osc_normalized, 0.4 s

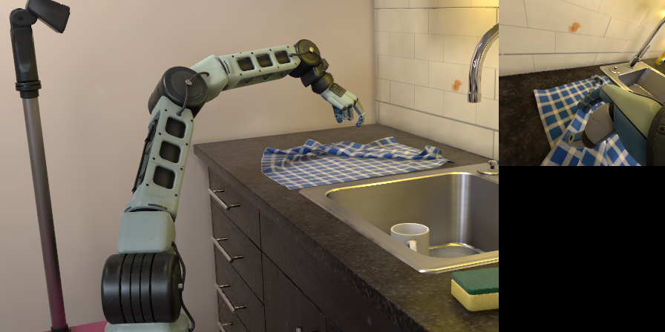R 913 414 998, 28 30 -91, 61 -79 -7, 44, tips 13 11 104, 20 67 105, 5 68 105, -8 34 55, -18 33 50. Camera 120 -1283 1328, 28 93 -23, 95 -30 -6

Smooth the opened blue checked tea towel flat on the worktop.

[-0.356, 0.443, -0.109, -0.170, 0.027, -0.101, -0.09, 0.000, 0.000, 0.000, 0.000, 0.000, 0.000, 0.000, 0.000, 0.000, 0.000, 0.000, 0.000, 0.000, 0.000, 0.000]
